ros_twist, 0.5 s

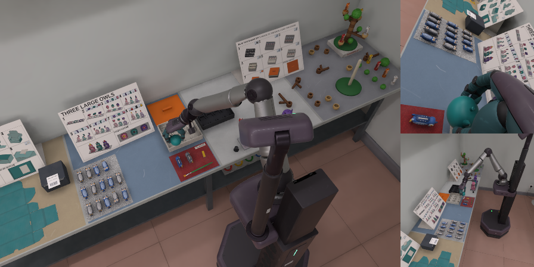R 523 263 183, -1 2 -100, 36 93 1, 45, tips 15 15 124, 24 75 126, 6 76 125, -10 42 56, -22 42 51. Base. Camera -401 495 1526, 54 -21 -81, -43 -90 -5

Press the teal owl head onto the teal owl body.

twist: {linear: {x: -0.031, y: -0.211, z: 0.021}, angular: {x: 0.01, y: 0.01, z: -1.05}}
gripper: {position: 0.031}
thumb: {thumb_x: 0.000, thumb_y: 0.000, thumb_z: 0.000}
index: {index_x: -0.002, index_y: -0.001, index_z: -0.002}
middle: {middle_x: 0.000, middle_y: 0.000, middle_z: 0.000}
ring: {ring_x: 0.000, ring_y: 0.000, ring_z: 0.000}
little: {little_x: 0.000, little_y: 0.000, little_z: 0.000}
cmd_vel: {linear: {x: 0.000, y: 0.000}, angular: {z: 0.000}}
